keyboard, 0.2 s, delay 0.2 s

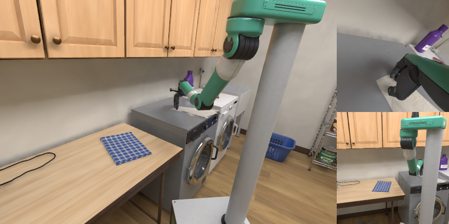R 113 523 1551, 1 100 0, -9 0 100, 27, tips 20 35 153, 30 83 154, 6 81 154. Camera 1393, 3 35 94, 100 -8 0

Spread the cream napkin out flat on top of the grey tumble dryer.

> a22 s3
